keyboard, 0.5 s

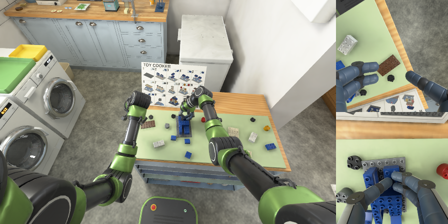R 118 841 533, 0 100 0, 100 0 2, 0, tips 0 -8 144, 12 8 145, -12 8 145. L -179 748 459, 0 100 0, -82 0 57, 44, tips 0 31 129, 12 -30 130, -12 -30 131. Base. Camera 898, 0 83 56, 100 0 0

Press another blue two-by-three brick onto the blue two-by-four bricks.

R> d1 r15 s1 thumb 0 -5 3 index 0 3 2 middle 0 3 2
